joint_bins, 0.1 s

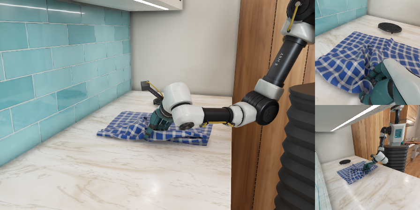R joints 12 11 87 -36 -99 130, 429 -449 25, 39 -30 -87, -61 -79 -1, 13, tips 15 27 124, 15 66 125, 6 43 74, -10 41 65, -22 39 59. Torso joints 459. Camera 825 321 376, -47 -84 -27, -87 49 0

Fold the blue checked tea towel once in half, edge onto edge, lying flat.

127 128 138 125 122 123 60 128 128 128 128 128 128 128 128 128 128 128 128 128 128 128 128
